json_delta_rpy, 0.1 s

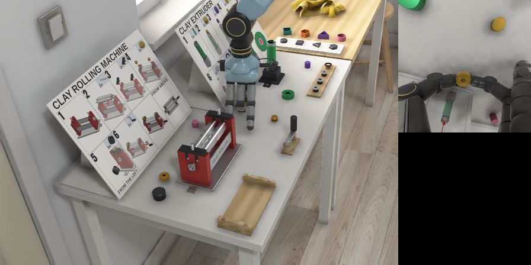R 674 -425 23, 0 0 -100, 17 99 0, 22, tips 0 -27 158, 30 105 172, 0 19 160, -30 108 170. Base. Camera 701 918 917, 7 -80 -59, -100 -2 -9

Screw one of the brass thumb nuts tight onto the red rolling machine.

{"arm": {"grip": 0.05}}
